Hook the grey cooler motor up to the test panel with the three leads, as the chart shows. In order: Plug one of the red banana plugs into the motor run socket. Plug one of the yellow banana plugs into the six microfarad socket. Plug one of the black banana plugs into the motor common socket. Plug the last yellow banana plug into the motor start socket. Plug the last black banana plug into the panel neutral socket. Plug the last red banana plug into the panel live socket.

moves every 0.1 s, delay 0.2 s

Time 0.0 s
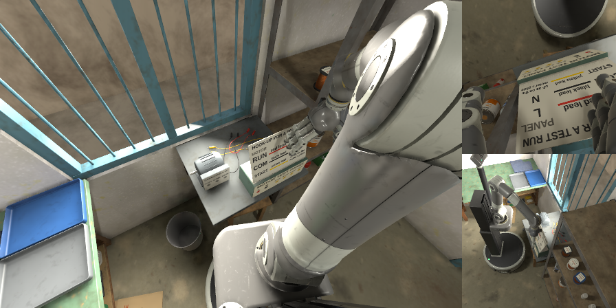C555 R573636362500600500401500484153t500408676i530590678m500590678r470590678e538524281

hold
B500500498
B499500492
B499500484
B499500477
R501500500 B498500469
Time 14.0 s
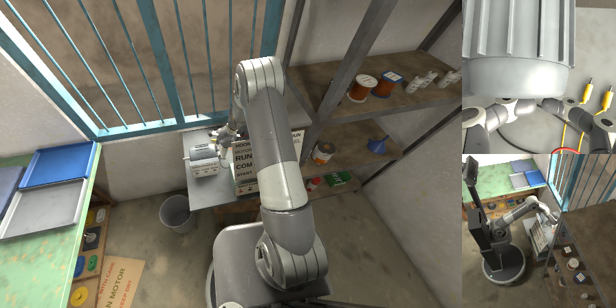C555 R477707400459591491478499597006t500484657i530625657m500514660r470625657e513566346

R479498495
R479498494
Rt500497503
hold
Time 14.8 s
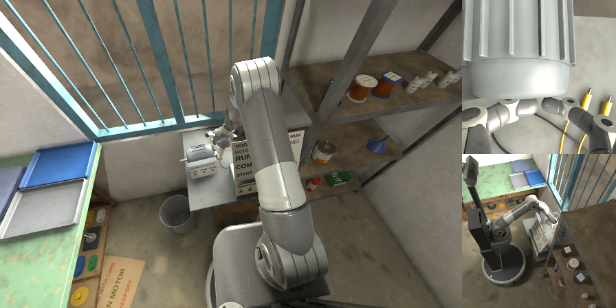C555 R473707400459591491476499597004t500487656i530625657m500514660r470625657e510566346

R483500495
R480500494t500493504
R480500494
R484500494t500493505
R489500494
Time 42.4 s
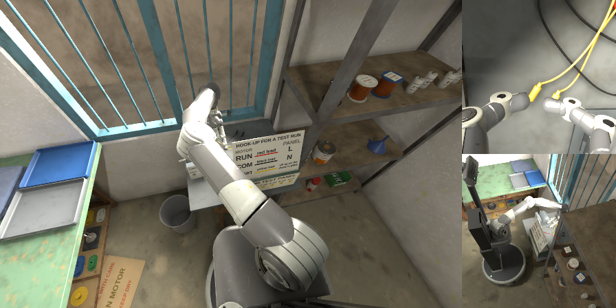C555 R473708430503599489533489406019t500476662i530624658m500518660r470622659e471613343

R500500500
hold
Rt500497500m500504500
Rt500488500m500512500
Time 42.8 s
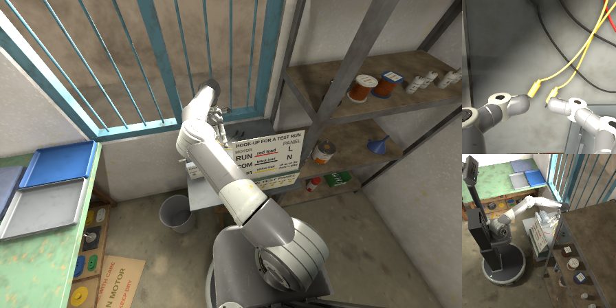C555 R473705431503599489533489406023t500476658i530625657m500522660r470625656e471611342

Rt500485507m500519512
Rt500478517m500519516
Rt500475516m500524514
Rt500473510m500527507
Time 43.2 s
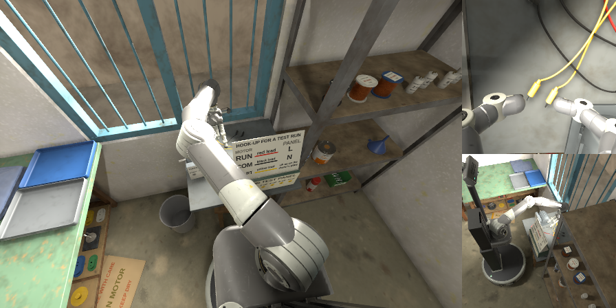C555 R473705431503599489533489406050t500464662i530625657m500537668r470625656e471612342

Rt500473504m500528503
Rt500470501m500528501
Rt500475501m500524500
Rt500485500m500515499
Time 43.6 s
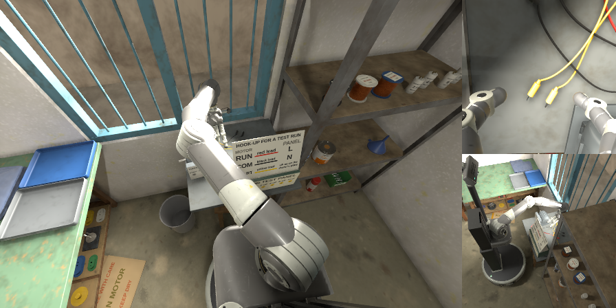C555 R473705431503599489533489406116t500432677i530625657m500571679r470625656e471612342

Rt500493500m500504500
Rt500511500m500489500
Rt500509499
R500501500500501500500t500509498m500490499
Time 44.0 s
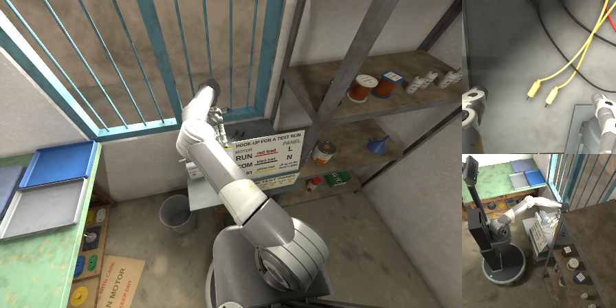C555 R473705431503599489533489406153t500412677i530625657m500589679r470625656e471612342

R500502499t500506498m500490499
R500503499t500505499m500489500
R500504499t500506500m500489500
R501506499t500506500m500488500
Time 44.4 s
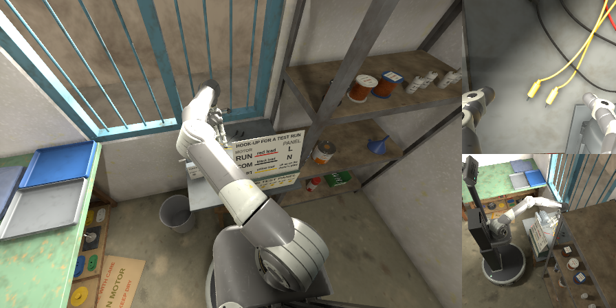C555 R473706430503599489532489406125t500424676i530625657m500572678r470625656e471612342

R501508499t500507500m500489500
R501509498t500508500m500488500
R500509498500501500500t500508500m500488500
R500508499t500509499m500488497
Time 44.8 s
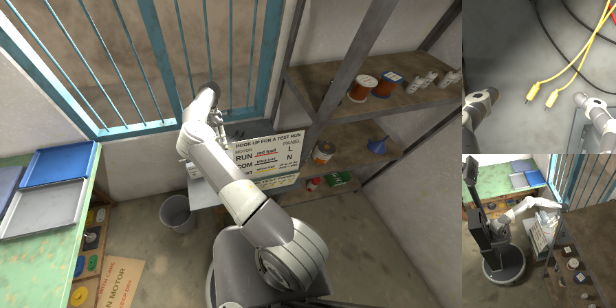C555 R473708430503599489532489406107t500430676i530625657m500560678r470625656e470613342

R500507500t500509499m500488491
Rt500509500m500487485
R500501500t500509500m500488485
Rt500510500m500490491
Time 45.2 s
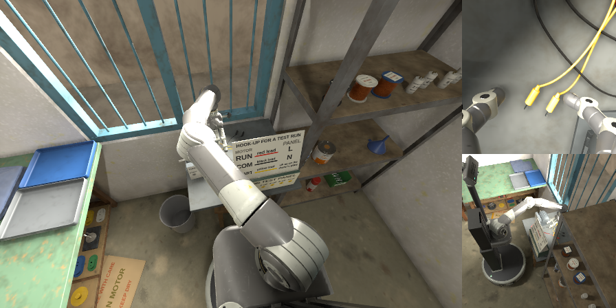C555 R473712429503599489531488406081t500440676i530625657m500544674r470625656e470615343

Rt500512493m500490496
Rt500512488m500494499
Rt500512484m500495500
Rt500512488m500495500
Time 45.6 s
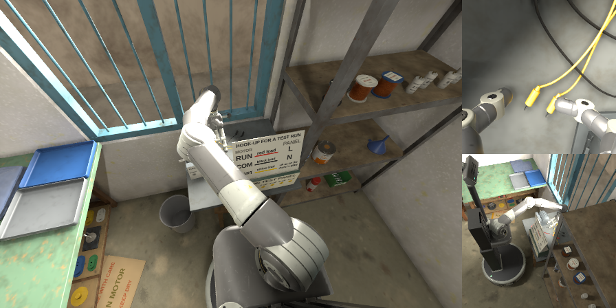C555 R473712429503599489531489406051t500454673i530625657m500528660r470625656e470615343

Rt500509493
Rt500507498
Rt500505500
Rt500505500
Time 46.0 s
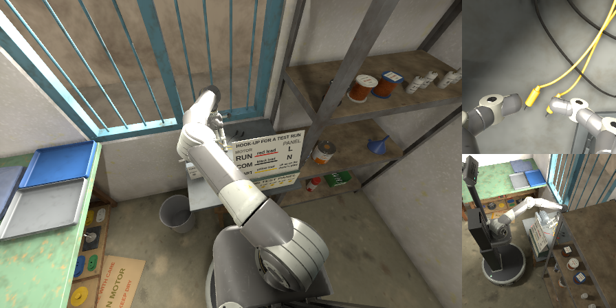C555 R473712429503599489531489406032t500468657i530625657m500523660r470625656e470615343

Rt500503500m500499500r500499501
R500501500501501500500t500506498i500497503m500492497r500495504
R500503501t500501500i500499500m500497499r500499501
R499505501500501500500t500505498i500497502m500493497r500496504
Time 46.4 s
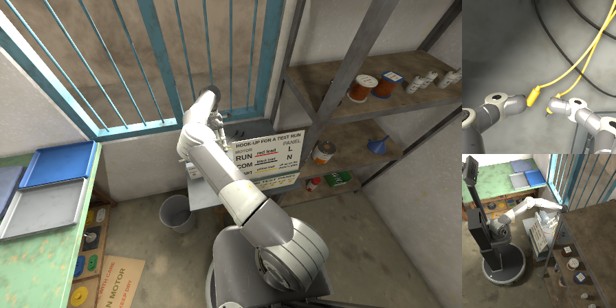C555 R473712429503599489531489406026t500473658i530625657m500522660r470625657e470615342

R499506501t500501501i500502498m500505502r500502498
R500506501m500505502r500502498
R500506500
R499506500
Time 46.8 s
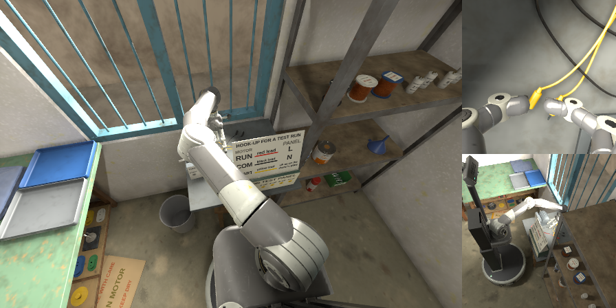C555 R473714430503599489530489405019t500476657i530623658m500518659r470622659e471617343

R499506500
R500505500
R501504500
R500503500
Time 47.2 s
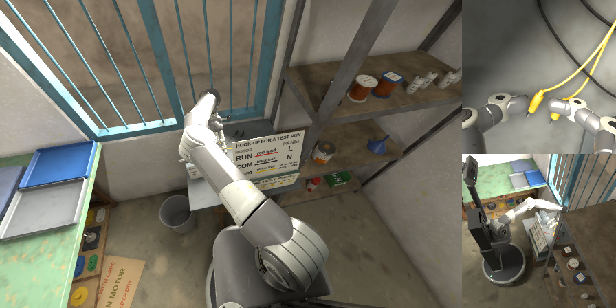C555 R472717430503599489530489405023t500476658i530625657m500522660r470624657e471619343

R500503499
R500504499
R500500500
Rt500499501
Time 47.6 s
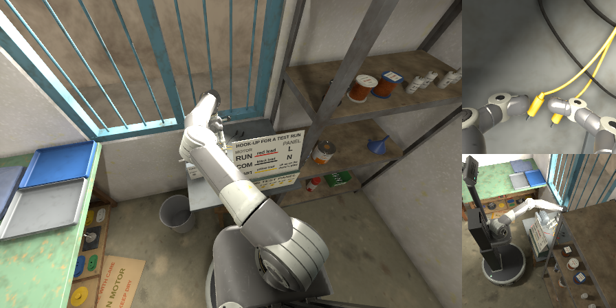C555 R472718430503599490530489405023t500476657i530625657m500522660r470624657e471619343

R500500499
hold
hold
hold
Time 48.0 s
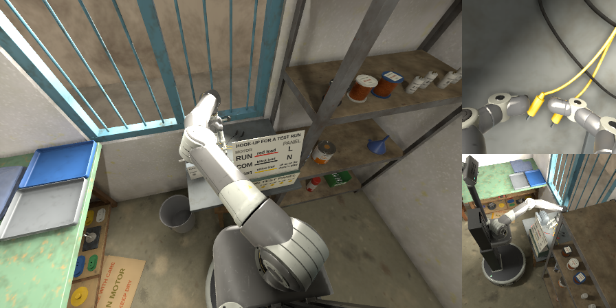C555 R472718430503599490530489405023t500476658i530625657m500522660r470625657e471619343

Rt500504501m500496500
Rt500505500m500495500
Rm500495500
Rt500504500m500495500
Rm500495500
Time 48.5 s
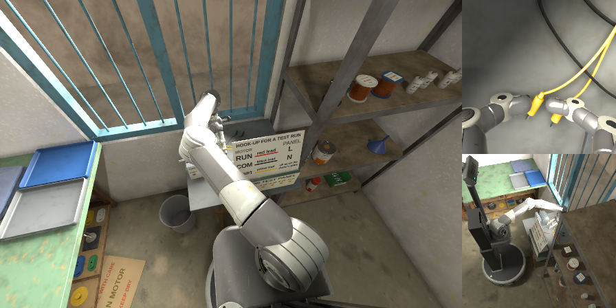C555 R472718430503599490530489405015t500480658i530625657m500518660r470625657e471619343

Rt500503500m500495500
Rt500499499m500499499
Rt500501499i500496503m500497498r500497503
R500501500i500493506r500493506
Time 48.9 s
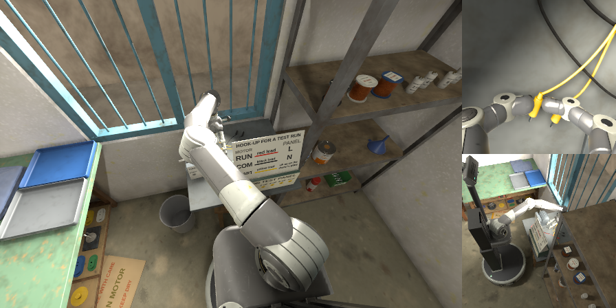C555 R472718430503599490530489405008t500482658i530625657m500513660r470625657e471619343

Rt500503499i500493506m500496498
R500501499i500493505r500494505
Ri500492506r500494504
R500501500i500493505r500495504
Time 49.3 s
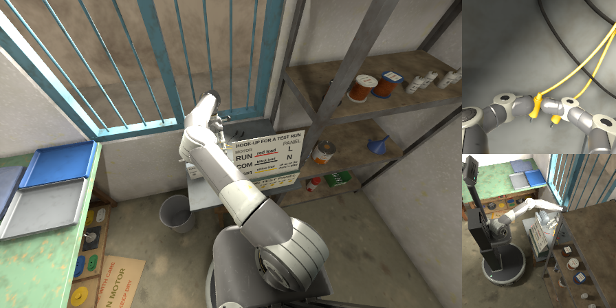C555 R472718430503599490530489405007t500482657i530617663m500512659r470618663e471619343

Rr500496503
R500501500m500496499r500496502
Rt500502499i500498502r500498501
Rt500503499i500496503m500495498r500496502
Ri500495503m500494498r500493504
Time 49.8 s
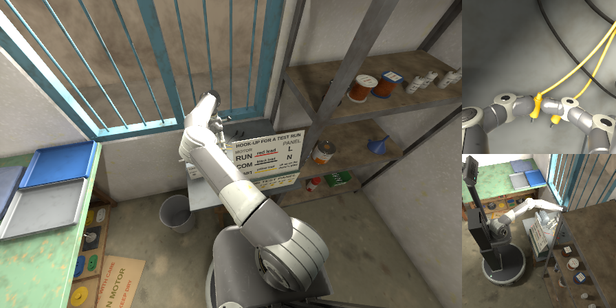C555 R472718430503599490530489405006t500483657i530610668m500512659r470611667e471619343

Rt500504499i500497501r500492505
Rt500505498i500497502m500493497r500492505
Ri500494503m500492497r500492505
Rt500506498m500491496
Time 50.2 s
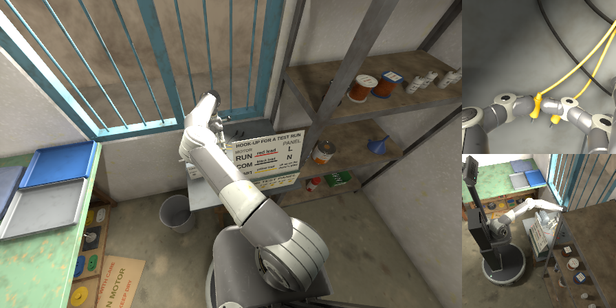C555 R472718430503599489530489405006t500483657i530606671m500512659r470606670e471619343

R499500500t500506497i500499500m500490495r500499500
R499498500i500504497r500504498
R499494500t500507497i500506497m500488494r500505497
R499491500i500505497r500505497
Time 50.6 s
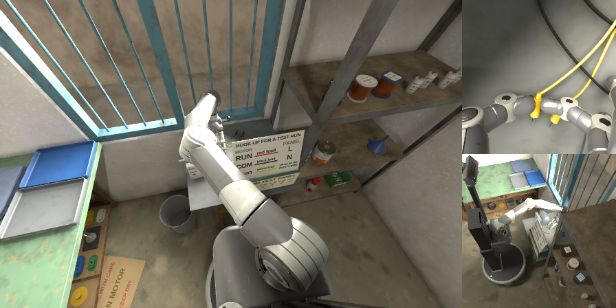C555 R472718430503599489530489405005t500483657i530602673m500511659r470602673e471619343

R499488500t500508496m500487493
R500487500
R500487500t500510495m500485491
R500489499i500499501m500484491r500499500
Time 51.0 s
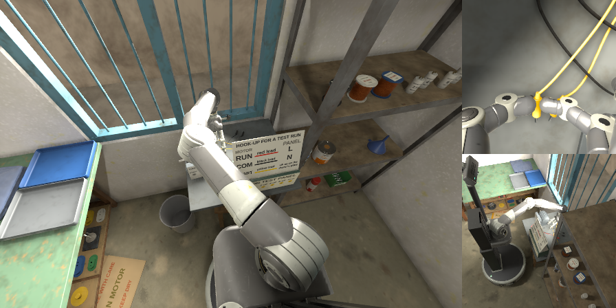C555 R472714430503599490530489405004t500484658i530607670m500511660r470607670e470616342

R500494499
R500498500t500511494i500498501m500483489r500498501
hold
Ri500498501m500481488r500498502
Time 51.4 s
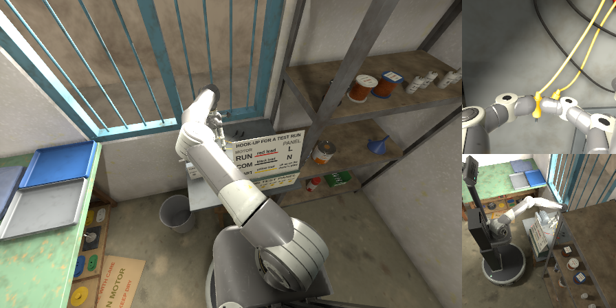C555 R472710429503599490530489405004t500484658i530607670m500511660r470606670e470614342

R501499500
R505494499t500512493i500498502m500480487r500497502
R510487497
R515478494500501500500t500513492i500497502m500479486r500497501
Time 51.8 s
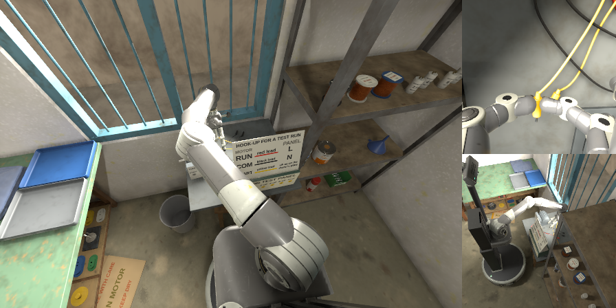C555 R472710430503599489530489405004t500484658i530605671m500511660r470605671e470614342

R518471490500502500500
R518465483500505500500t500514492m500477485r500498501
R515460474500509500500t500514491i500498501m500477484r500498501
R507458463501514500500e479466466
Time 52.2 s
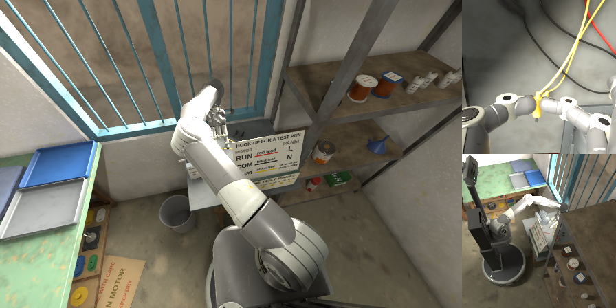C555 R478701427502599490528490405004t500484658i530602673m500511660r470601673e468605339

R500461455502519499500t500515490i500497501m500476483r500497501
R494468451503523496500
R489476451504526495500t500516490i500497501m500474482r500497501
R484484452503527494500i500497501m500474481r500498501
